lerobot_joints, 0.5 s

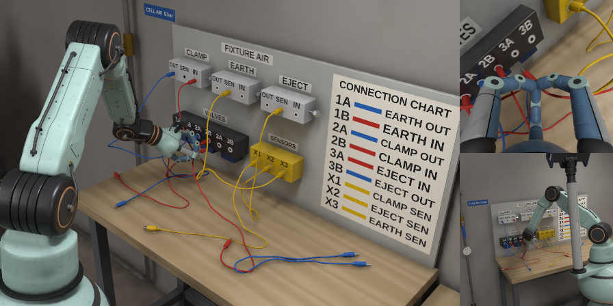R joints -34 41 103 78 -49 107, 582 203 130, 77 -33 -55, -64 -38 -67, 1, tips 0 -8 130, 9 3 133, -8 3 133. Torso joints 280. Base. Camera -397 -860 880, 64 61 -46, 69 -72 0
{"j1.pos": -34.3, "j2.pos": 41.0, "j3.pos": 103.5, "j4.pos": 78.4, "j5.pos": -49.2, "j6.pos": 107.0, "grip.pos": 1, "thumb_x.pos": 0.0, "thumb_y.pos": -7.6, "thumb_z.pos": 130.0, "index_x.pos": 8.8, "index_y.pos": 3.1, "index_z.pos": 132.7, "middle_x.pos": -8.3, "middle_y.pos": 3.4, "middle_z.pos": 132.7, "t1.pos": 280.0, "forward.pos": 0.0, "left.pos": 0.0, "turn_left.pos": 0.0}

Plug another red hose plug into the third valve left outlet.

{"j1.pos": -31.8, "j2.pos": 42.6, "j3.pos": 98.3, "j4.pos": 78.9, "j5.pos": -46.7, "j6.pos": 102.5, "grip.pos": 0, "thumb_x.pos": 0.0, "thumb_y.pos": -4.7, "thumb_z.pos": 128.4, "index_x.pos": -0.8, "index_y.pos": -0.6, "index_z.pos": 125.9, "middle_x.pos": 1.2, "middle_y.pos": -0.4, "middle_z.pos": 126.0, "t1.pos": 280.0, "forward.pos": 0.2, "left.pos": 0.0, "turn_left.pos": 0.0}
